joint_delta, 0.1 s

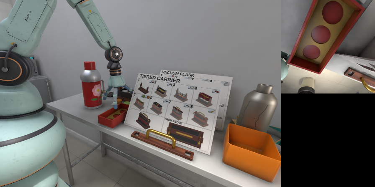R joints 46 19 127 -3 27 59, 256 -298 966, -2 -9 -100, -22 -97 10, 142, tips 0 -101 135, 86 49 135, -86 50 135. Torso joints 315. Base. Camera -342 -585 1238, 91 25 -32, 27 -96 3

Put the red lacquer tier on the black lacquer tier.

R499504498498498501500t500501501i500500500m500500500 B500500500
